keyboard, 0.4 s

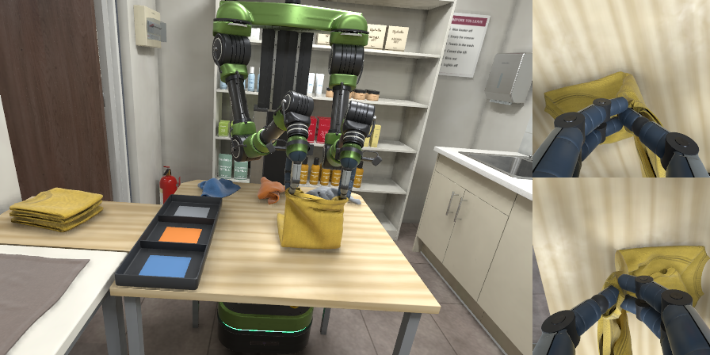R 100 333 851, -1 100 0, -7 0 100, 0, tips 0 -8 145, 12 5 147, -12 4 146. L 257 345 861, 0 100 0, -34 0 -94, 0, tips 0 6 145, 12 -2 147, -12 -4 146. Base. Camera 534, 3 34 94, 100 -8 0

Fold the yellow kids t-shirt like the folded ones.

R> r1 s20 L> d1 s21 B -20 0 0.1
